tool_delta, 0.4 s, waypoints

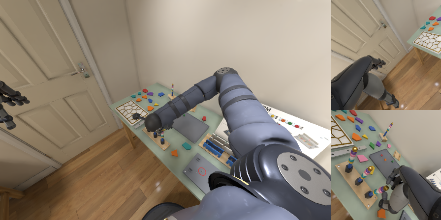R -15 522 377, 0 100 0, 40 0 92, 12, tips 17 28 106, 17 66 108, 7 44 67, -10 42 59, -21 40 54. L -441 230 235, 0 100 0, 51 0 -86, 96, tips 15 12 123, 21 -106 124, 4 -106 125, -13 -107 122, -28 -104 102. Base. Head -31 44. Camera 668, 0 69 73, 100 0 0

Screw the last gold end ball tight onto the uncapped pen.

R501501501501501402501t501500500i500501500m500499507r500498506l500498505 L501500500500500500500 B500500500 E501500
